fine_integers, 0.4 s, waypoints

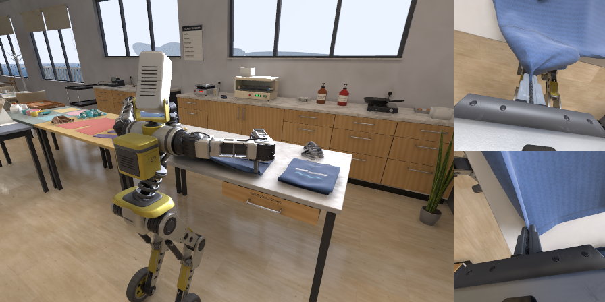R 403 -373 871, 0 0 -100, 100 0 0, 3. L 289 130 980, 0 0 -100, 0 -100 0, 4. Base. Camera -684 -803 1448, 81 46 -37, 50 -87 1
40308,-37288,87078,-22236,-22160,-53,350,28936,13003,97980,31405,-40,-1,389,0,0,0

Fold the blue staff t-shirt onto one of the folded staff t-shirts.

41395,-37331,88243,-22255,-22157,-41,187,33552,13001,100733,31433,-40,17,114,21,1,0
